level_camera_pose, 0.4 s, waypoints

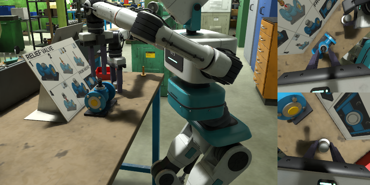R -119 445 1265, 0 100 0, -54 0 84, 52. L -171 301 1058, 0 100 0, 82 0 58, 38. Base. Camera 463, -1 35 94, 100 2 0
R470611566500600500446500584052 L457575515500600500582500558038 B500500500

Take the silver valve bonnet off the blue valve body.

R470612566500600500446500584068
